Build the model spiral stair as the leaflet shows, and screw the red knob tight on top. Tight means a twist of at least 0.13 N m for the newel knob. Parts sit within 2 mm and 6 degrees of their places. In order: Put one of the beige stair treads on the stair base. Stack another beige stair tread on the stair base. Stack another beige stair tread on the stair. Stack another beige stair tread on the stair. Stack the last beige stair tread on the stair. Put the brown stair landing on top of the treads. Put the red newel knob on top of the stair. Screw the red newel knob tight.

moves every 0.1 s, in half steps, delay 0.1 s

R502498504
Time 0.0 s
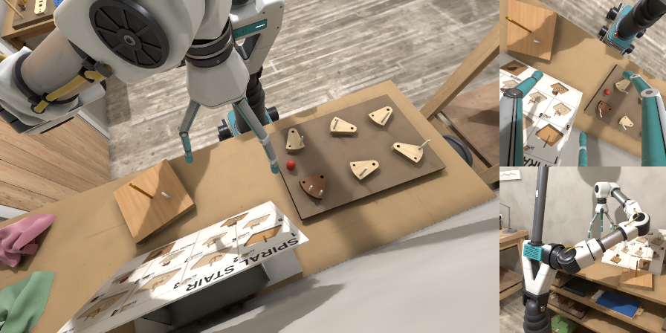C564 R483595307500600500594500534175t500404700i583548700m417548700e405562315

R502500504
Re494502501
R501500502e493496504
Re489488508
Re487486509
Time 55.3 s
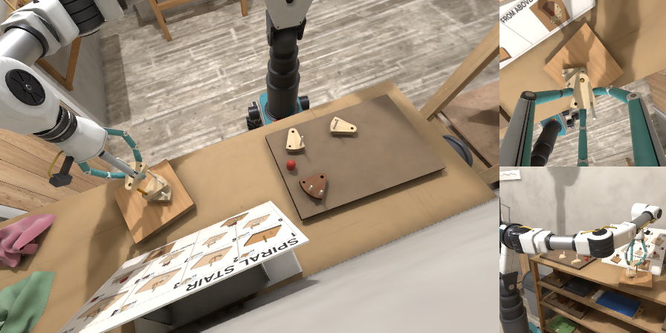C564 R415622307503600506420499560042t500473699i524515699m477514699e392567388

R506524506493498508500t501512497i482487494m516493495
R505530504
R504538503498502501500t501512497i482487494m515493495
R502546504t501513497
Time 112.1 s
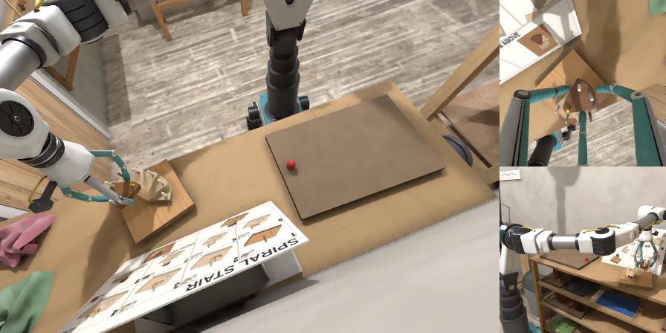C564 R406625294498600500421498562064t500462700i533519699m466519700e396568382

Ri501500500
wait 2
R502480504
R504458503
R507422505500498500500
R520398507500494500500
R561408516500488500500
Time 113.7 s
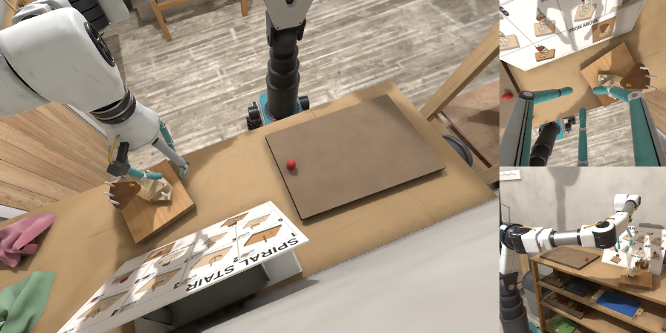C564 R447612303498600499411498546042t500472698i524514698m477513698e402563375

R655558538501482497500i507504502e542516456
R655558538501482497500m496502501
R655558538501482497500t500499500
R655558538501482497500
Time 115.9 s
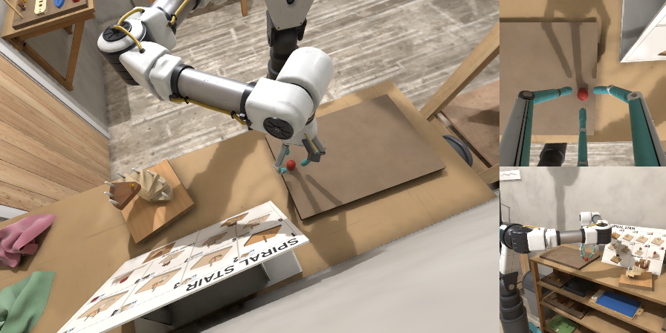C564 R514642318500600500402500520050t500469699i527515700m473516699e432574352

hold
hold
hold
Rt500502500i498499500m502499500
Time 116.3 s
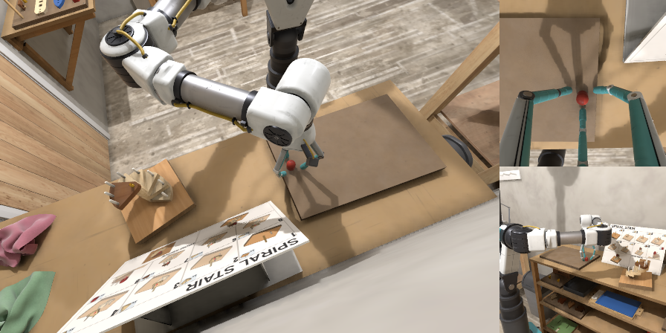C564 R514646318500600500402500520050t500469699i527515700m473516699e432576352

Rt500508500i493496500m507496500
Rt500511500i490494500m510494500
R501498502t500511500i490494500m510494500
Rt500504499i494497498m506497498
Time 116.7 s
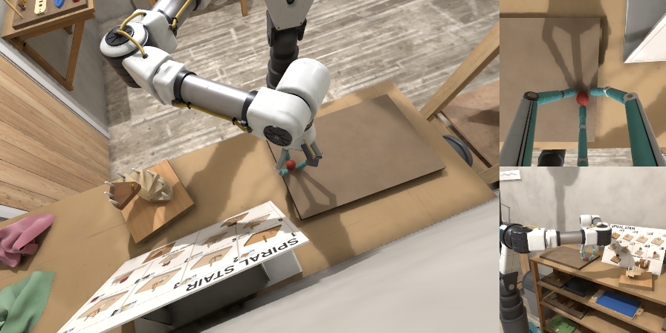C564 R514647318500600500402500520031t500478699i519511700m481511699e432576352

Rt500515495i481489493m519489493
R501496502t500503499i496498499m504498499
R502480504t500515496i482490494m518490494
R501464502t500526490i468481484m532481484
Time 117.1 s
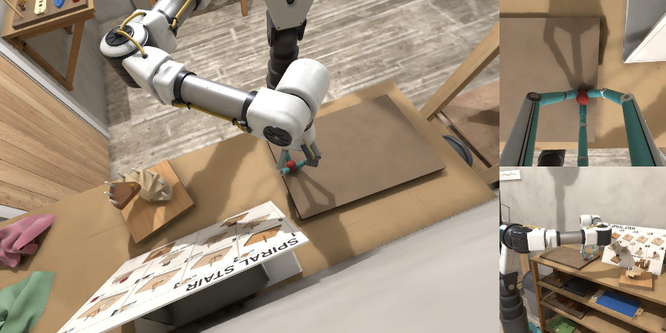C564 R514646318500600500402500520022t500482698i515508699m485509699e432576352

R498450501t500532487i461477479m539476479
R496448500t500529488i464479481m536477481
R496460502t500526490m534478482
Rt500525490i466480483m533479483
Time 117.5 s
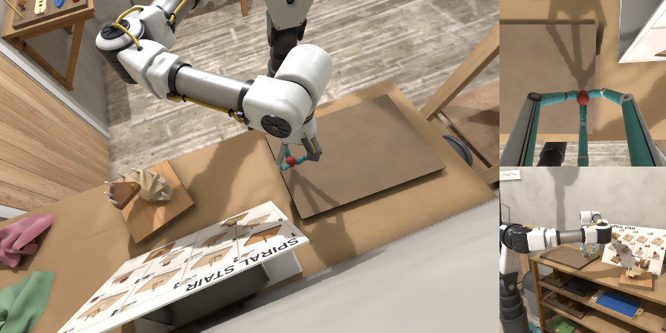C564 R514639317500600500402500520019t500485697i514508698m486509698e432573353

Rt500524491i467481484m532479484
R501496502
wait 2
R488490500500498500500t500523491i468482484m531480484
R471482498500496500500
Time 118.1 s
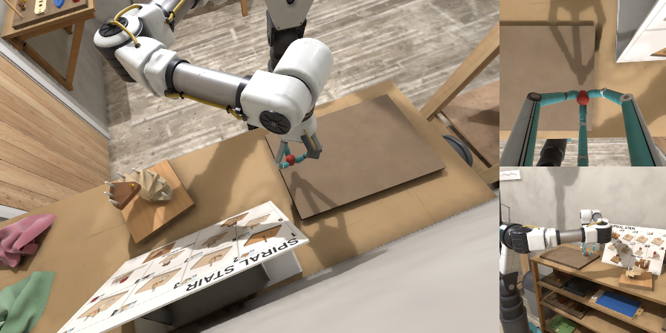C564 R513638318500600500402500520019t500484698i514508699m486509698e432572353

R439468492500490500500
R409456488500488500500i467482484
R384444484500484500500
R371438482501482502500
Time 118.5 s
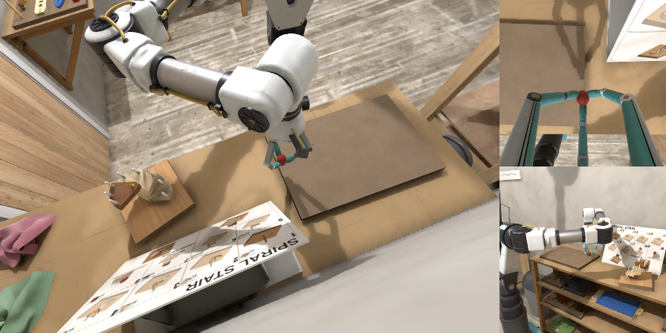C564 R505634316500600500401500516019t500484698i514508698m486509698e426571356

R364436481501482502500e425478555
R363434479501482502500e429476557
R363434479500480500500
R363434479498480501500
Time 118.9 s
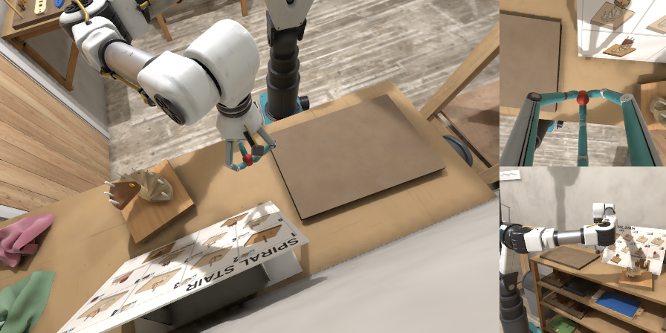C564 R483624312500600500400500506019t500484698i513508698m486508698e413567365

R361438480498480501500
R357446480499480503500
R354458480501480502500
R353470478501482502500
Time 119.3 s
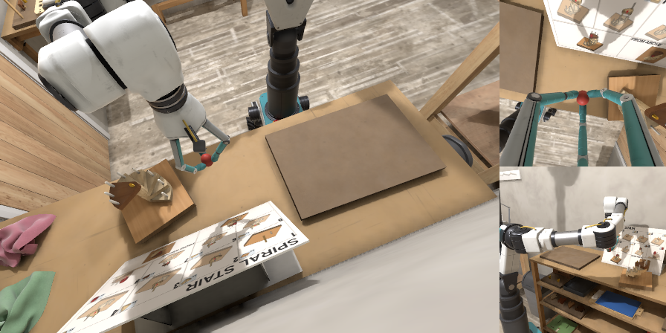C564 R459614308500600500400500494019t500484698i513508698m486508698e403565374

R351484477501482502500
R352492479499482503500
R354498480499482503500
R367500482498482501500t500523492i468480484e480496527
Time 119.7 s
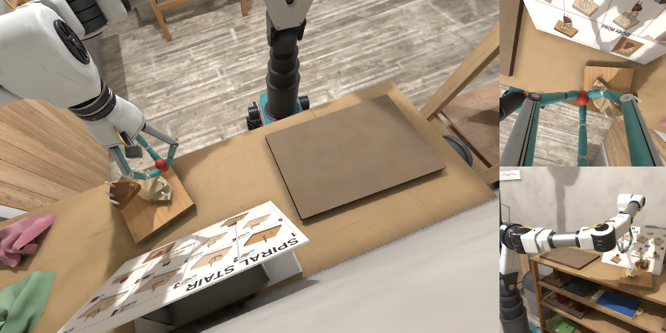C564 R434611304500600501401500484019t500484698i513509698m486508698e397565381

R395500487498486501500
R427498492498490501500
R461498496
hold
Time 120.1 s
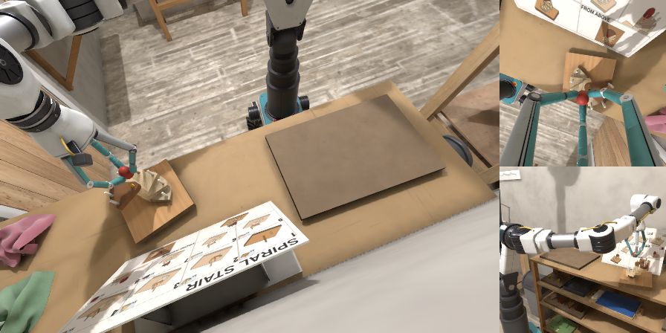C564 R415611301501600500403501475019t500484698i514508698m486508698e395564384

hold
R501496502t500523492i469481484m531481485
hold
hold
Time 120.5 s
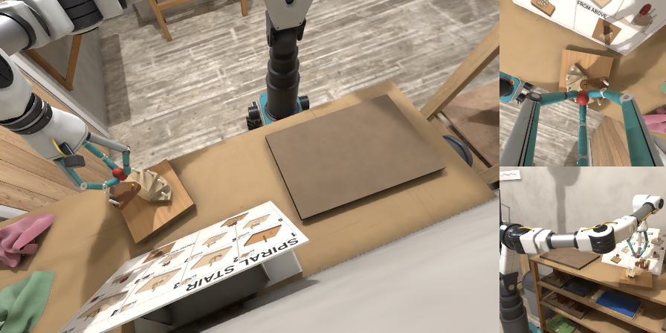C564 R413611300500600500403500474019t500484698i514508698m486508698e395564385

hold
Rt500522492i469482485m530481486
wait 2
R505498497
R507502492
R508514486
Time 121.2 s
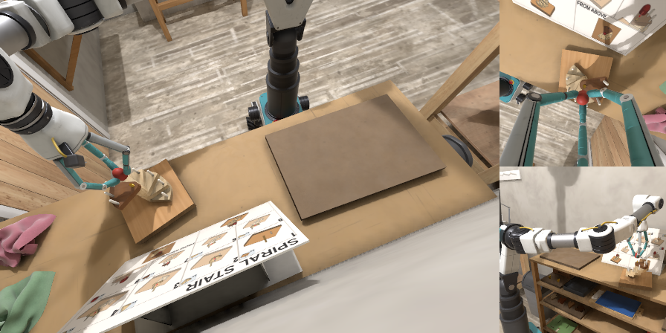C564 R413611300500600500403500474019t500484698i514508699m486508698e395564384

R508522486
R506524490
R503522496
R503518501
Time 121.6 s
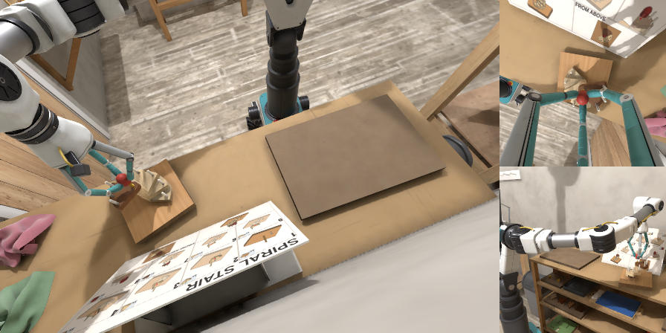C564 R414614298500600500403500474019t500484698i514508699m486508698e396565383

R502516504
R502516504
R502518504
R502512504
